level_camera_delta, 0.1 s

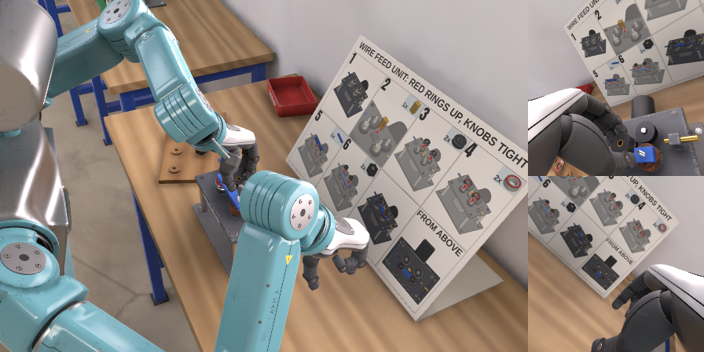R 111 583 462, 0 100 0, 90 0 43, 31, tips 15 15 125, 15 78 126, 6 44 74. L -38 595 687, 0 100 0, -54 0 -84, 22, tips 16 -28 124, 24 -65 125, 7 -64 125. Base. Camera 773, 1 65 76, 100 -2 0

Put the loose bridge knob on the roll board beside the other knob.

R473501542500500500495t500503500i500496499m500499500 L488495536499513500485t502481495i498508498m499509497 B500500500
